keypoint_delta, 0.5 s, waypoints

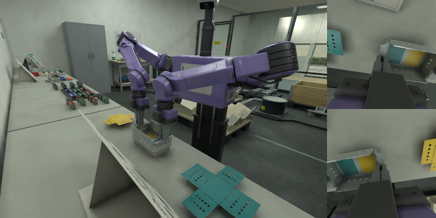R -108 330 706, -1 100 0, -65 -1 76, 7. L 8 330 567, 0 100 -1, -65 1 76, 7. Base. Camera 426, 1 35 94, 100 -2 0

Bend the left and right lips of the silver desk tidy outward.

R497514501506500495500501502 L501514497497500507502501500 B500500500
